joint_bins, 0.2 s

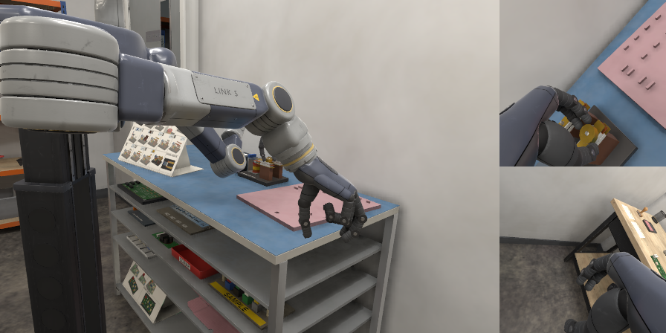R joints 65 98 -94 113 64 -60 58, 492 -240 175, 1 0 -100, 100 0 1, 49, tips 15 14 125, 24 79 126, 6 78 125, -10 40 66, -21 40 60. L joints 28 47 44 86 -5 -94 -47, 414 586 112, 1 0 -100, -91 -43 -1, 27, tips 17 -26 124, 24 -68 125, 6 -69 126, -9 -40 57, -21 -41 52. Torso joints 619. Base. Camera 366 -798 428, -2 97 -25, 100 3 4

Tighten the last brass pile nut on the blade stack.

128 128 128 128 128 128 128 131 128 128 128 128 128 128 128 128 128 128 128 128 128 128 128 96 120 130 142 69 157 224 90 128 129 128 128 128 128 128 128 128 128 128 130 128 129 131 128 128 128 128
